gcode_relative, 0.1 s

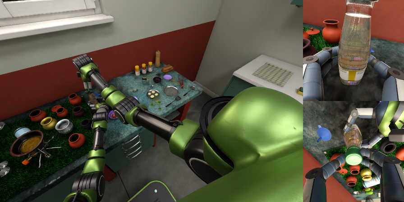R 820 -42 181, 4 22 -97, -98 20 0, 27, tips 0 -23 144, 12 21 146, -12 21 146. L 820 -41 67, 94 25 -24, 26 -97 0, 46, tips 0 31 144, 12 -32 146, -12 -33 146. Camera 98 -47 701, 55 -40 -74, -58 -81 0

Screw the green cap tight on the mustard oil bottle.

T1 G91 G1 X-0.6 Y0.0 Z-0.5 A0.1 B0.1 C-8.1 S12.8
T1 M100 (thumb) 0.0 1.0 -0.5
T1 M100 (middle) 0.0 -1.5 -1.2
T2 G91 G1 X0.0 Y-0.1 Z0.0 A0.0 B0.0 C0.0 S31.2
